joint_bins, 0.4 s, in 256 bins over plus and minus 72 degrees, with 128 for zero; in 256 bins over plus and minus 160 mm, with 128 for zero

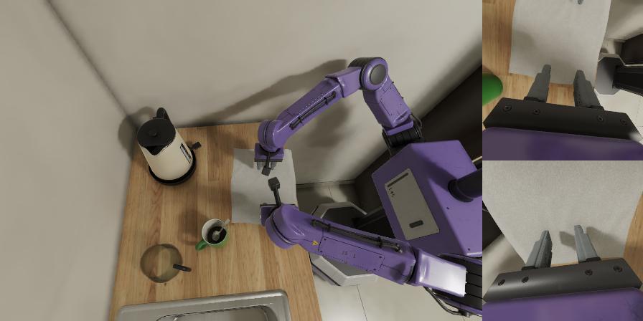R joints 141 24 33 85 -14 -87 149, 557 -209 946, 1 0 -100, 100 -9 1, 40. L joints 141 -5 26 62 39 -87 130, 568 -22 1029, -4 -45 -89, -100 8 1, 41. Torso joints 617. Camera 686 167 1724, -4 -46 -89, -100 9 0

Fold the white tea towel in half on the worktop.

129 131 126 128 127 127 125 108 120 120 126 126 124 137 125 110 128
